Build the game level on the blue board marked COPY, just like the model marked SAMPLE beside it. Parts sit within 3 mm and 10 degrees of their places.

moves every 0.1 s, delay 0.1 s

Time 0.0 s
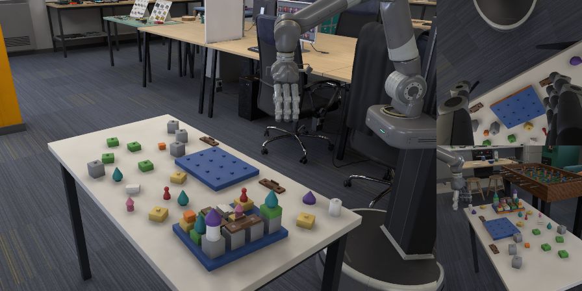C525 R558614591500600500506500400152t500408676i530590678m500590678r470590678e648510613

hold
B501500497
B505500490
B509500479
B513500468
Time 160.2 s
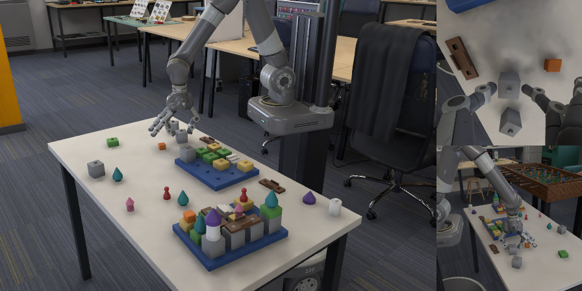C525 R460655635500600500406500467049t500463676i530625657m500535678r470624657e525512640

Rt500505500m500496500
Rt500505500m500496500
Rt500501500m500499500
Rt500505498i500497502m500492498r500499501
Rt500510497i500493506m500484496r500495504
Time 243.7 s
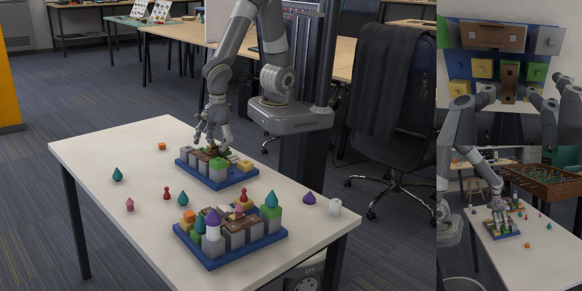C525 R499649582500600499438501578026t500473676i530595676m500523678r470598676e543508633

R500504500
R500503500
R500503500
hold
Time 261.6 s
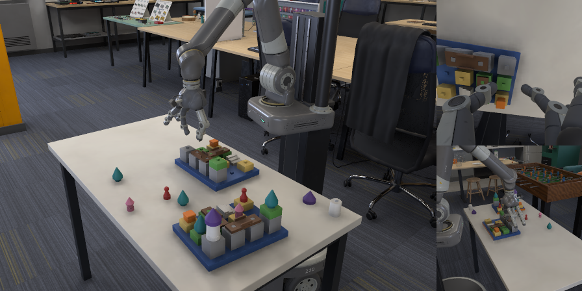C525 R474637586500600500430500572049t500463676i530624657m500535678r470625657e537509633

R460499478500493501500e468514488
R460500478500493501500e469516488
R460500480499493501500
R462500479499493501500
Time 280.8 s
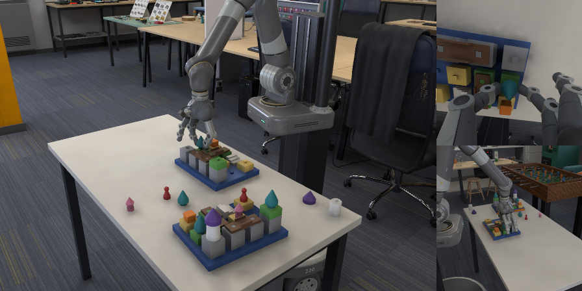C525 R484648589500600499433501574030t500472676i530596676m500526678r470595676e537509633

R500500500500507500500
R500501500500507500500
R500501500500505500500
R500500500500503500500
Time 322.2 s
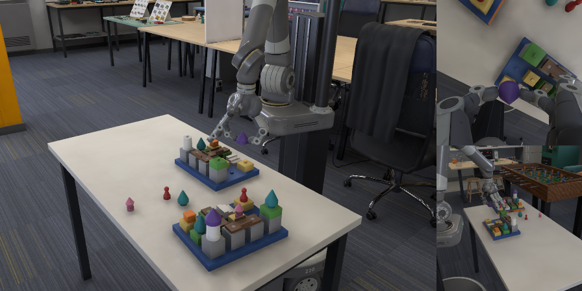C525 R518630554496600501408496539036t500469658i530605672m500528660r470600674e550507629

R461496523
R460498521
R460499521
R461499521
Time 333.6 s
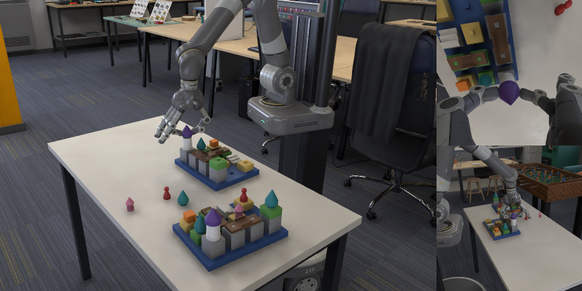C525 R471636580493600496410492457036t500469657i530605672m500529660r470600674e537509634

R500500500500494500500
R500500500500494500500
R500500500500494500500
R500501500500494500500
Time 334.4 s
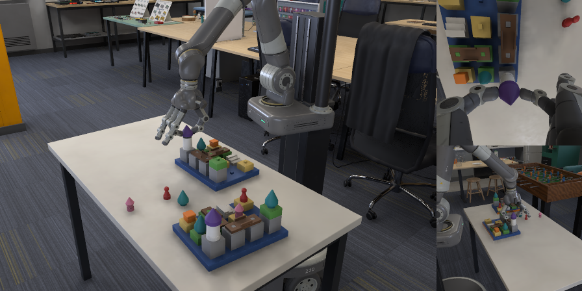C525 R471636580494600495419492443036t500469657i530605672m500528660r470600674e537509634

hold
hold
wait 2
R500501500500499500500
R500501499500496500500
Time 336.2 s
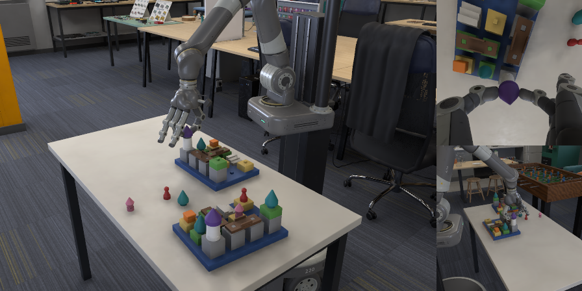C525 R470636580495600494438492422035t500469658i530605672m500527659r470600674e536509635

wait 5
R500500500
Rt500506498m500491497
hold
hold
R500501500500499500500
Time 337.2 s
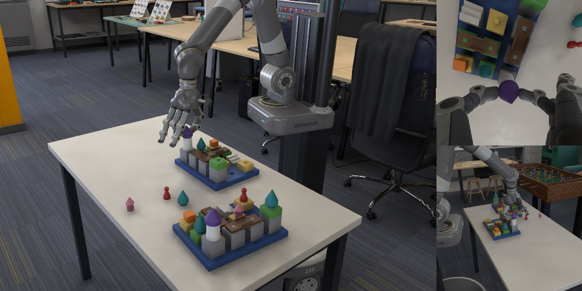C525 R470636580495600494439492421034t500469658i530605672m500527659r470600674e536509635

R500501501500497500500
R500500501500495500500
R500500501500494500500
R500501501500494500500t500507498m500490497
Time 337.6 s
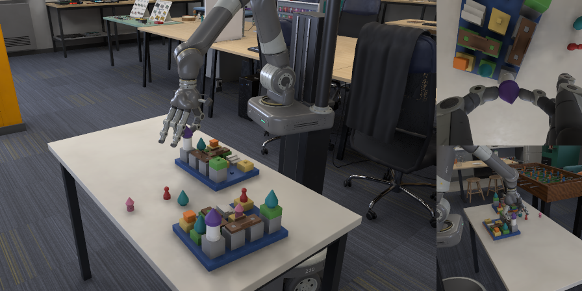C525 R470636580496600494442492419034t500469658i530605672m500527659r470600674e536509635

R500500500500494499500
R500500500500493499500
R500501500500493500500
R500500500500494500500m500488495
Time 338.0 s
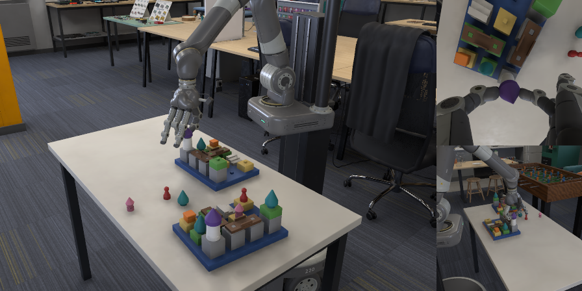C525 R470636580497600493451493413034t500470658i530605672m500527660r470600674e535509636

R500500500500494500500
R500500500500495500500
hold
R500500500500499500500
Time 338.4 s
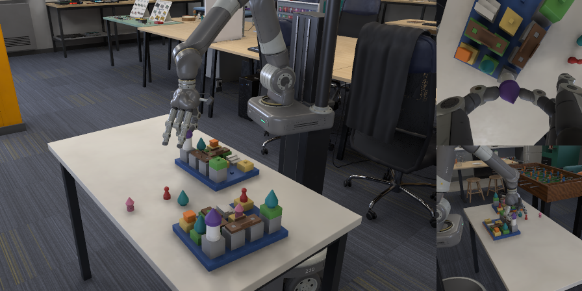C525 R470636580498600493459493409034t500470658i530605672m500527660r470600674e535509636

R500501500
hold
hold
hold
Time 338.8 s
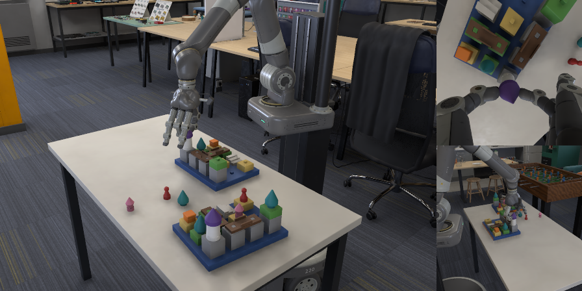C525 R470636580498600493460493409034t500470658i530605672m500527660r470600674e534509636

hold
Rt500505498m500490496
R500501500500501500500m500492496
R500501500500502500500t500504499m500492497
R500501500500503500500m500493497
R500501500t500503499
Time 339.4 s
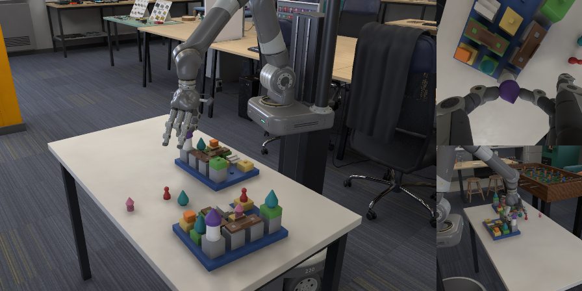C525 R470636580498600493458493410034t500470658i530605672m500527660r470600674e534509636

R500502500500502500500m500494497
R500502501500502500500
R500502501m500494498r500500499
R500500500i500504497r500501499
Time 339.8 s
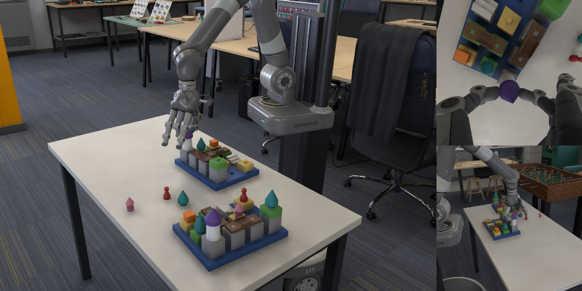C525 R471637580497600493455493411034t500470658i530605672m500527660r470600674e534510636

Rm500495498r500500499
Rr500498501
hold
hold
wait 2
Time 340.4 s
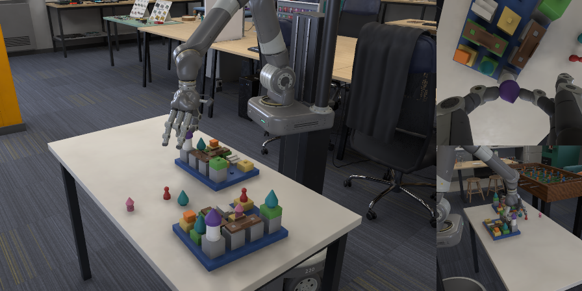C525 R471637580497600493455493411034t500470658i530604673m500527660r470598675e534510636

Rt500501499i500503498m500498499
Rt500499500i500501500m500501500
Rt500498500m500502500
Rt500497500m500503500
Rt500496500i500499500m500504500
Rt500495500i500507496m500505500r500509495
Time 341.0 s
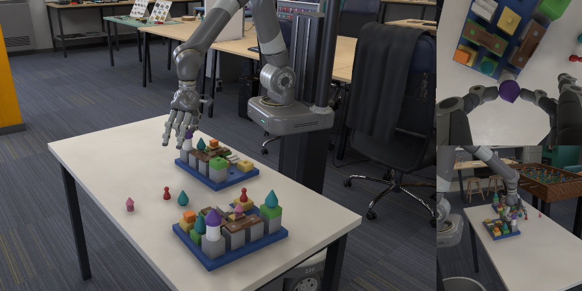C525 R471637580497600493455493411039t500468658i530604672m500530660r470598675e534510636

Ri500514491r500516490
Rt500498500i500515490r500516490
Ri500510492r500515489
Ri500507494r500512491
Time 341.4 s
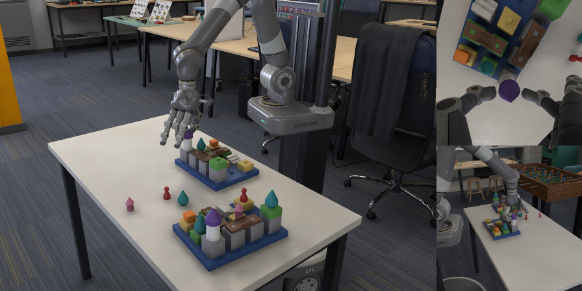C525 R471637580497600493455493411046t500464657i530617664m500534660r470614666e534510636

Ri500506495
Ri500504496r500504496
Rr500501499
Ri500501499r500501499
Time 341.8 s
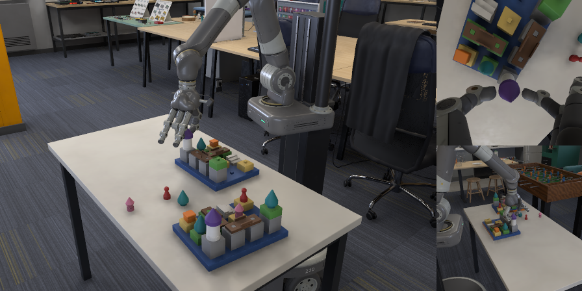C525 R471637580497600493455493411047t500464657i530623659m500534660r470623658e534510636

Ri500503497
R500497501i500503497
R499492501i500505496
R499487500i500503497
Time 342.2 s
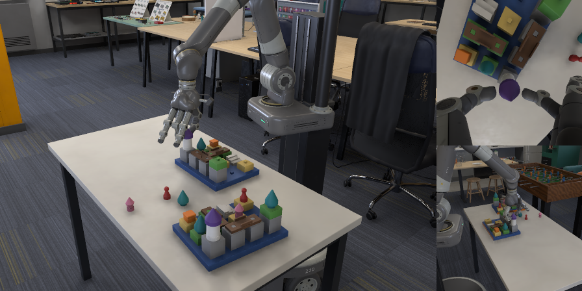C525 R470636580497600493455493411047t500464657i530620661m500534660r470624657e534509636

R500484500
R500480499i500505496
R499476497501500501500i500503497
R495476490502500501500
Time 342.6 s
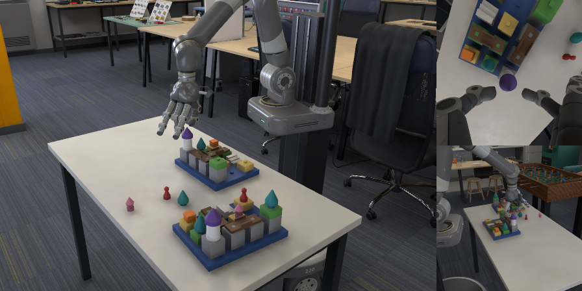C525 R470628580497600493455493411047t500464657i530621660m500534660r470624657e538508637

R490480481502499501500i500505496
R485489473502497501500i500505496
R482499468502494501500
R480506464502491501500
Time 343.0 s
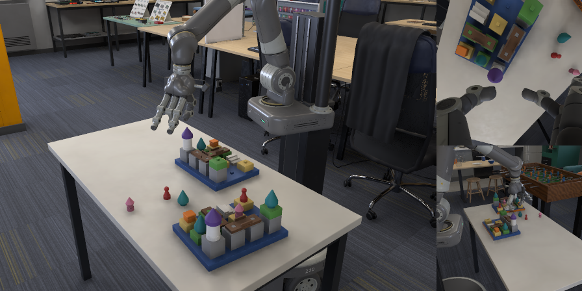C525 R465621571495600496458495409047t500464657i530623659m500534660r470624657e536509635

R480508460501489501500
R480509460501489501500
R480509462501489502500
R480509463500489502500
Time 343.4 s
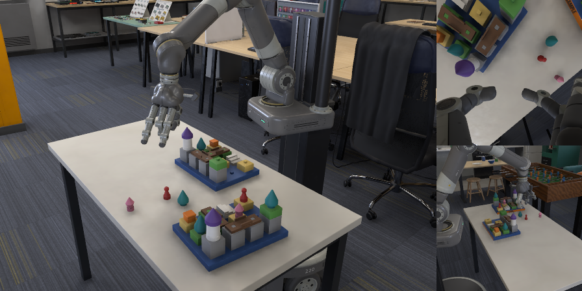C525 R456624553495600499473497404047t500464657i530624657m500534660r470624657e522516625

R481509462500489502500
R481510462501488502500
R481511462501488502500
R480511462500489503500
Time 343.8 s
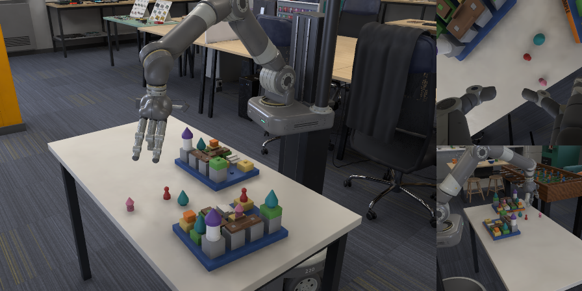C525 R448629537493600499491499400047t500464657i530624657m500534660r470624657e511527613

R480511462500489503500
R481510463500489502500
R481511466500489502500
R482511468500491503500
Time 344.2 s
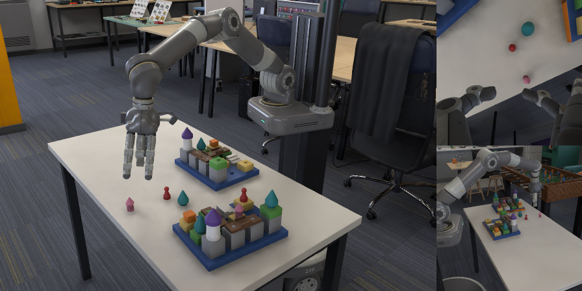C525 R439633520491600499508500400047t500464657i530624657m500534660r470624657e503542600

R484512469500493503500
R487515474499495502500
R490518481
R493517488
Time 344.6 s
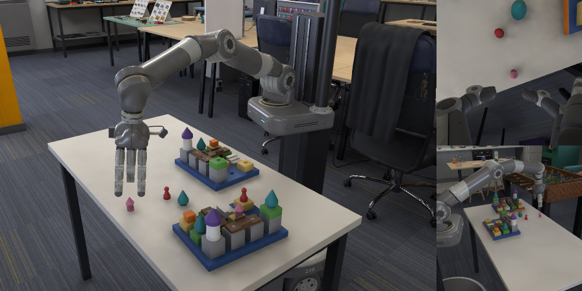C525 R433640508489599499518501402047t500464657i530624657m500534660r470624657e500558589

R496516493
R498514496
R499511498
R500507499
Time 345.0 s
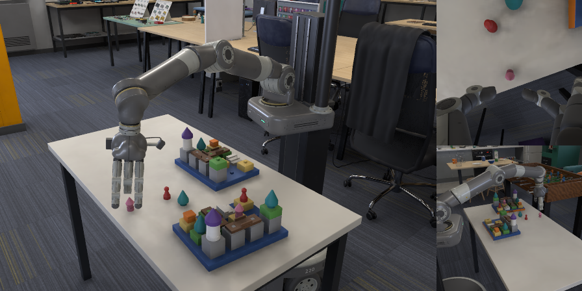C525 R431647505489599498518500402047t500464657i530624657m500534660r470624657e498566585

hold
hold
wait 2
Rt500499501m500501501
Rt500492509m500508508
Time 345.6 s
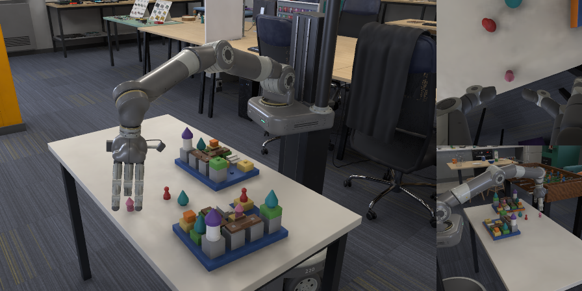C525 R431648504488599498518500402047t500464658i530624657m500534660r470624657e498566585

Rt500476518m500526517
Rt500458518m500538517
Rt500458510m500540509
Rt500468501
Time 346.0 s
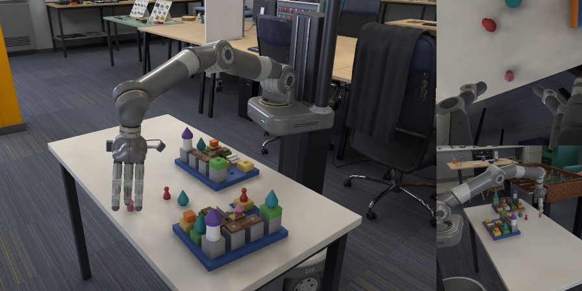C525 R431648504488599498518500402112t500433677i530624657m500568679r470624657e498566585

Rt500482498m500516499
Rt500492498
hold
R500500500500499500500t500504500m500495500
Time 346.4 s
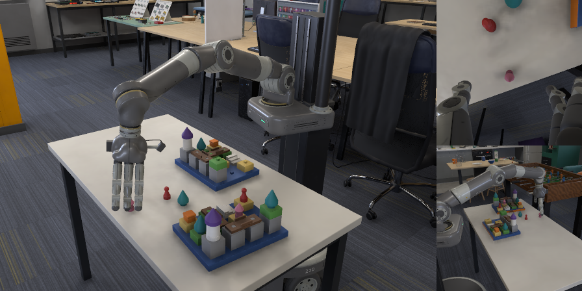C525 R431648504488599498518500402152t500408676i530624657m500590678r470624657e498566585

R500501500500495500500t500511500m500488500
R500502500500491500500t500511500
R500503501500490500500t500510499m500490499
R500504501500490500500t500508499m500490499
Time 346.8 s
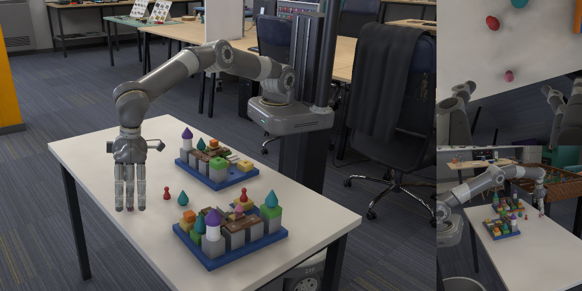C525 R431649504489599497527500404136t500419677i530624657m500578679r470624657e498566585

R499505500500490500500t500507500m500489500
R500506500500490500500t500506500m500488500
R500508500500490500500t500507500m500488500
R500508501500490500500t500507499m500488500
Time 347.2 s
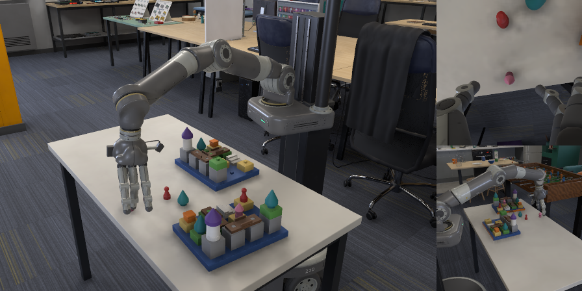C525 R431651504489599495542500409113t500427676i530624657m500564678r470624657e497566587

R500509501500490500500t500508499m500488500
R500509500500490500500t500508500m500488500
R500509500500490500500t500509500m500488500
R500508500500491500500t500509500m500488500
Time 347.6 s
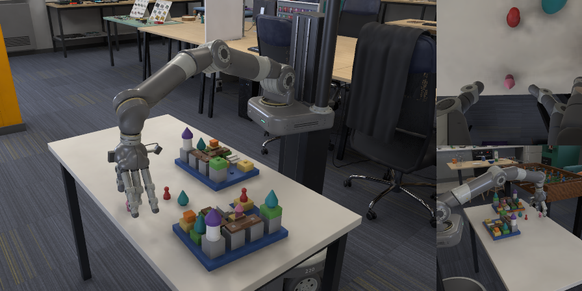C525 R431655504490599494556501417090t500436676i530624657m500549678r470624657e495567588

R500507500500495500500t500510500m500488500
R500505499t500510500m500488500
R500504499t500510500m500495500
R500503500t500511500m500495500
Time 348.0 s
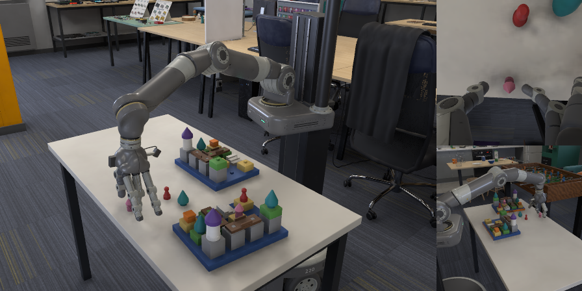C525 R431658504490599493561501421065t500447676i530624657m500535678r470624657e494568588

Rt500512500m500496500
Rt500512500
R501500500t500512500
Rt500502499m500496499r500499501
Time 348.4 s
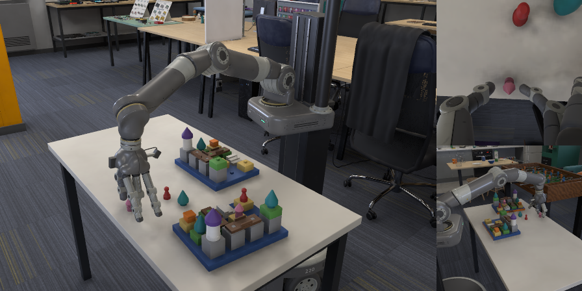C525 R431659504490599493561501420048t500460676i530624657m500531678r470624657e494569588

Rt500503499i500496503m500492498r500493506
Ri500500499m500499500r500501500
Rt500505500i500498501m500497500r500499501
Rt500503500i500503498m500505501r500504497
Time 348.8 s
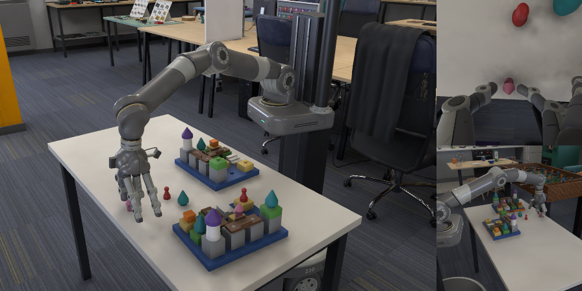C525 R431659504490599493561501420039t500464675i530622659m500527677r470622659e494568588

Rt500501500i500501499m500501500r500501499
Rt500501501i500502499m500504501r500501499
Rr500502498
Rt500501500i500504496
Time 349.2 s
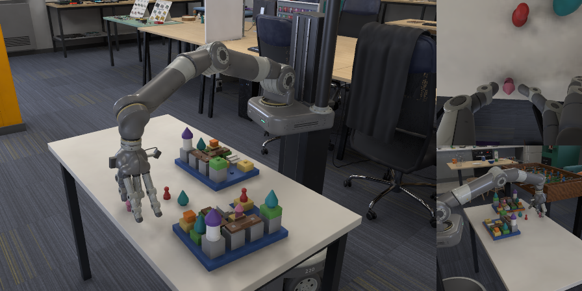C525 R431659504490599493561501420040t500466676i530622659m500530678r470622660e494568588

Rt500501500i500503497m500501500
Rt500505500i500502498m500495500r500502498
Rt500505500
Rt500505500m500495500
Rt500505500m500494500
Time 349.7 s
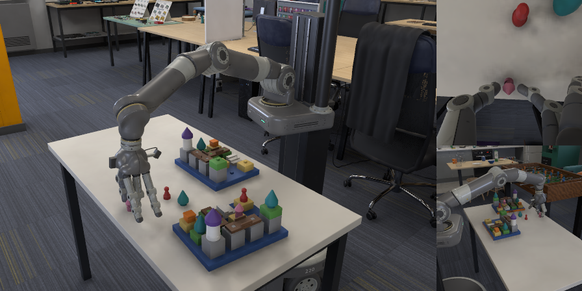C525 R431659504490599493561501420032t500471676i530622659m500526678r470622659e494568588

Rt500505500m500495500
Rt500505500m500494500
Rt500501499m500498499
Rt500503499i500501499m500494498r500501499
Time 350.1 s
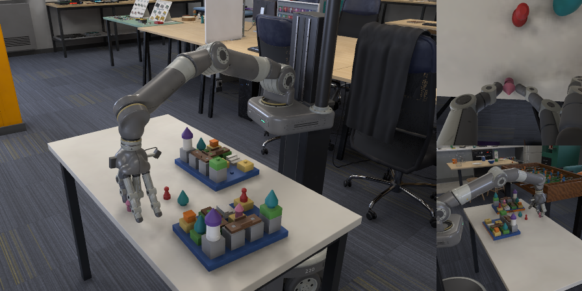C525 R431659504490599493561501420024t500474676i530622659m500522679r470622660e494568588

Rt500506498i500497502m500489496r500498502
Rt500507498i500493506m500489496r500493505
Rt500508497i500492506m500489496r500492506
Ri500494504r500492506
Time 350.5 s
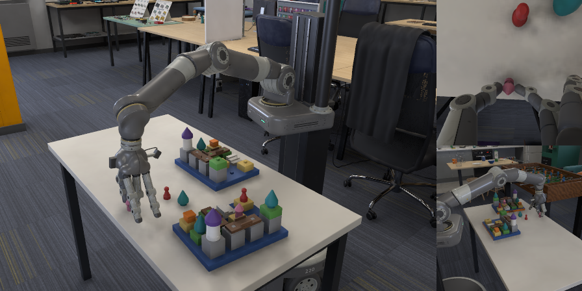C525 R431659504490599493561501420023t500474676i530615665m500520678r470615665e494568588

Ri500495503m500490497r500497502
Ri500493504r500499500
Ri500492505
R500499500i500492505
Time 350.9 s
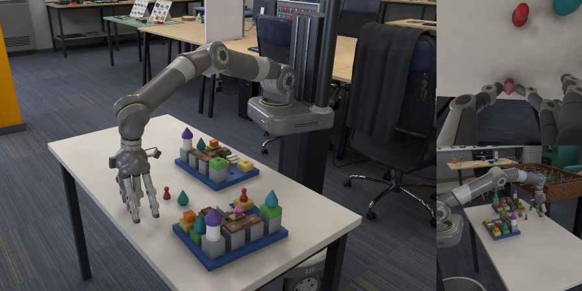C525 R431659504490599493561501420022t500475675i530607670m500521678r470605672e494568588

R500495500
R500489501
R501484502
R503482504
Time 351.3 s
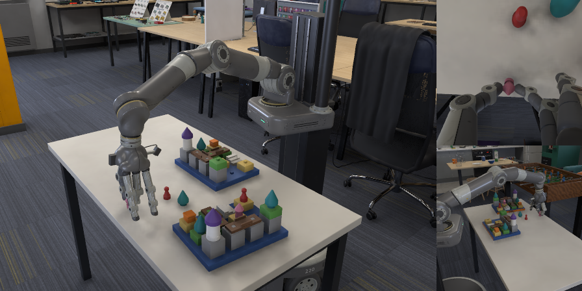C525 R431656504490599493561501420022t500475675i530601674m500521678r470602674e495567588

R507480506
R512478510
R518479516501499501500
R524482521501498501500
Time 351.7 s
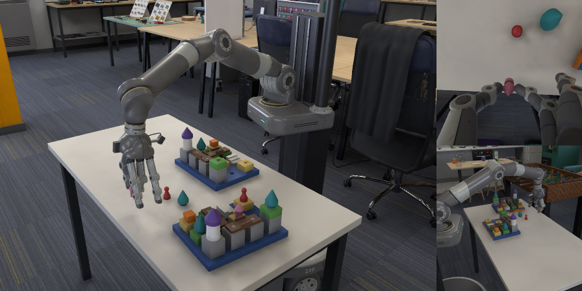C525 R435647508490599493561501421022t500475675i530600674m500521678r470602674e497558592

R528483524500497500500
R530483527501497500500
R533483528501496500500e515464528
R534484528501496499500
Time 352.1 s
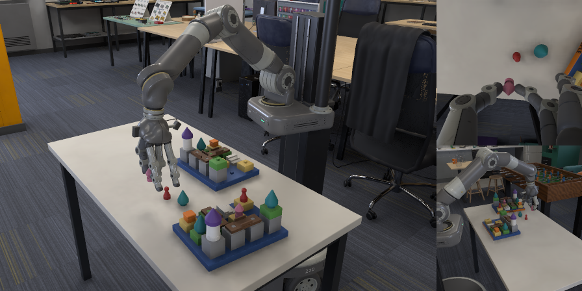C525 R448639519489599493564502423022t500475675i530600674m500521678r470602674e503540603

R533486529501496499500
R534488529501496500500
R536492530501496500500
R536495530501496499500
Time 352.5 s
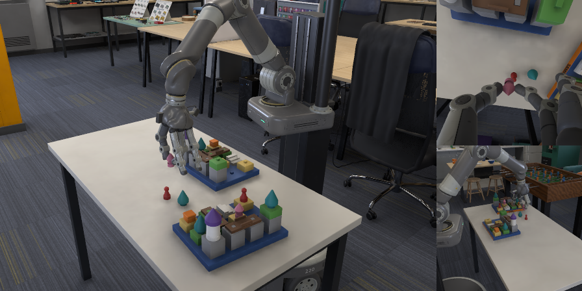C525 R463634532488599493569503428022t500475675i530600674m500521678r470602674e512525615

R535498529501496499500
R535499529501496500500
R534499530501496500500
R535498530501496500500
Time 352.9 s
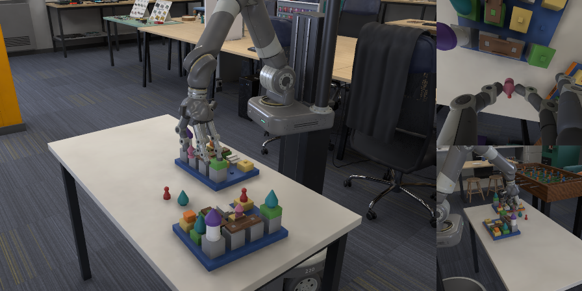C525 R479633545488599493574504432022t500475675i530600674m500521678r470602674e524515625

R534498530501496500500
R534499528501496499500
R530502525501497499500
R526506521501498500500
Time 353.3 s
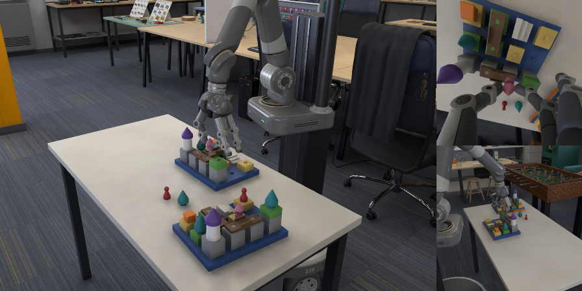C525 R494632558488599492578505437022t500475675i530600674m500521678r470602674e539508634

R520513516
R514518511501499499500
R507519506
R503517503
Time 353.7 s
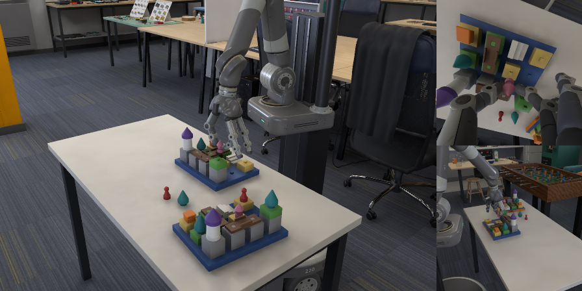C525 R502639564488599493579505438022t500475675i530600674m500521678r470602674e546507637

R501514501
R500510500
R500505500
hold
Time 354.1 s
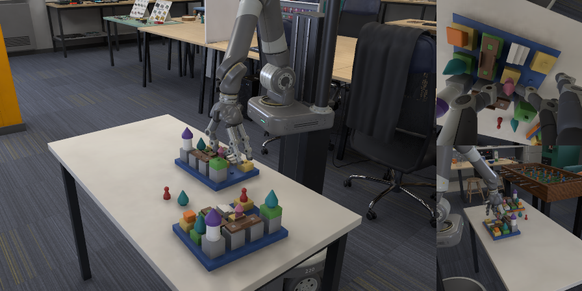C525 R502644564489599493579505438022t500475675i530600674m500521678r470602674e542508634

hold
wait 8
R500502500
R500503500
R500503500
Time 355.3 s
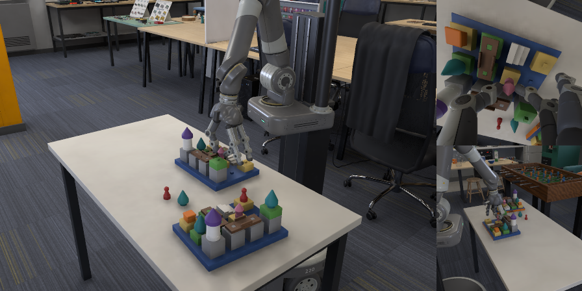C525 R502645564489599493579505439022t500475675i530600674m500521678r470602674e541508634

R500503501
R500503501
R500503500
R500504500
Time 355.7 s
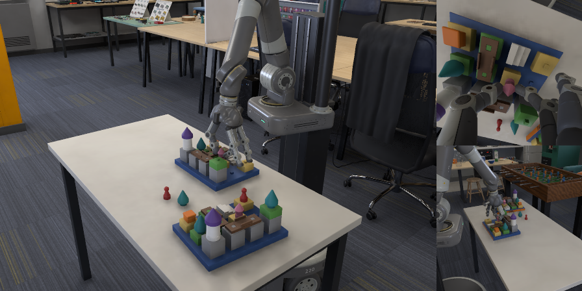C525 R502646564488599493579505438022t500476675i530600674m500521678r470602674e540508634

R500499500
hold
Rt500505499r500505497
hold
